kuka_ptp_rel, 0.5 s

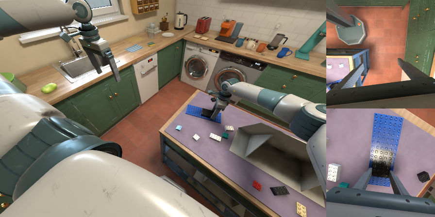R joints 82 8 -105 61 -89 72 -47, 709 -32 896, 0 0 -100, 98 18 0, 62. L joints 12 105 -3 117 108 -91 25, 398 543 1204, 0 0 -100, 0 100 0, 128. Torso joints 814. Base. Camera 117 42 1534, 54 32 -77, 51 -86 0

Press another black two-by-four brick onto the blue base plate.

R: PTP_REL {A1 -0.56, A2 -0.51, A3 -0.01, A4 -1.31, A5 0.01, A6 -0.19, A7 -0.73}
R: GRIP(52.4)
L: PTP_REL {A1 -1.03, A2 0.09, A3 0.75, A4 -0.37, A5 0.05, A6 0.14, A7 -0.17}
